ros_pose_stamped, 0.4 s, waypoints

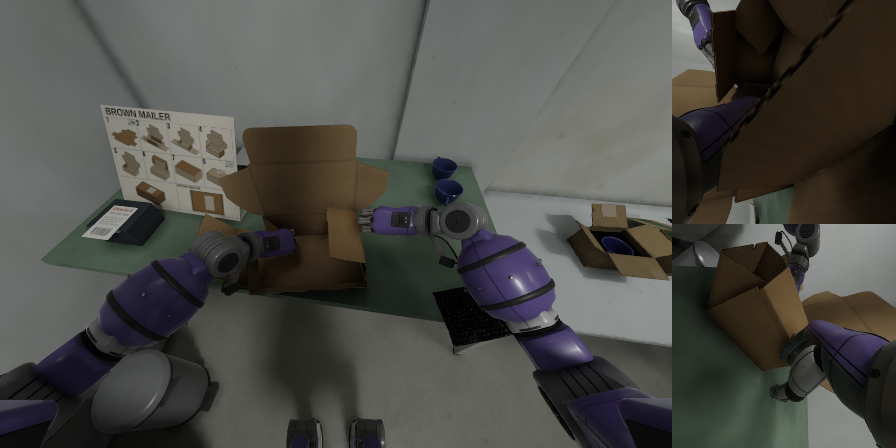R 504 -108 900, 56 14 -82, 2 98 19, 45, tips 15 17 124, 22 78 126, 5 76 125, -13 77 121. L 493 150 841, 62 15 -77, -20 98 3, 0, tips 22 -41 122, 22 -54 125, 5 -49 121, -12 -49 119. Base. Head 0 51. Camera 134 -1 1370, 63 0 -77, 0 -100 0
right_pose: {position: {x: 0.5045, y: -0.1077, z: 0.8999}, orientation: {x: 0.036, y: 0.952, z: 0.087, w: 0.291}}
right_gripper: {position: 0.0449}
right_thumb: {thumb_x: 0.0148, thumb_y: 0.0169, thumb_z: 0.1245}
right_index: {index_x: 0.0216, index_y: 0.0779, index_z: 0.1259}
right_middle: {middle_x: 0.0047, middle_y: 0.0757, middle_z: 0.1252}
right_ring: {ring_x: -0.0129, ring_y: 0.0771, ring_z: 0.1214}
left_pose: {position: {x: 0.4933, y: 0.1504, z: 0.8410}, orientation: {x: -0.089, y: 0.936, z: 0.046, w: 0.338}}
left_gripper: {position: 0.0000}
left_thumb: {thumb_x: 0.0218, thumb_y: -0.0405, thumb_z: 0.1225}
left_index: {index_x: 0.0217, index_y: -0.0544, index_z: 0.1251}
left_middle: {middle_x: 0.0048, middle_y: -0.0486, middle_z: 0.1214}
left_ring: {ring_x: -0.0123, ring_y: -0.0488, ring_z: 0.1193}
base: {forward: 0.0000, left: 0.0000, turn_left: 0.000}
head: {pan: 0.000, tilt: 0.884}

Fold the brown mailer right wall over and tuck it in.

right_pose: {position: {x: 0.5010, y: -0.1357, z: 0.8926}, orientation: {x: 0.033, y: 0.953, z: 0.083, w: 0.288}}
right_gripper: {position: 0.0414}
right_thumb: {thumb_x: 0.0153, thumb_y: 0.0219, thumb_z: 0.1239}
right_index: {index_x: 0.0210, index_y: 0.0736, index_z: 0.1254}
right_middle: {middle_x: 0.0042, middle_y: 0.0758, middle_z: 0.1254}
right_ring: {ring_x: -0.0129, ring_y: 0.0721, ring_z: 0.1214}
left_pose: {position: {x: 0.4891, y: 0.1481, z: 0.8354}, orientation: {x: -0.072, y: 0.954, z: 0.026, w: 0.290}}
left_thumb: {thumb_x: 0.0208, thumb_y: -0.0715, thumb_z: 0.1060}
left_index: {index_x: 0.0197, index_y: -0.0314, index_z: 0.1131}
left_middle: {middle_x: 0.0048, middle_y: -0.0446, middle_z: 0.1194}
left_ring: {ring_x: -0.0113, ring_y: -0.0478, ring_z: 0.1193}
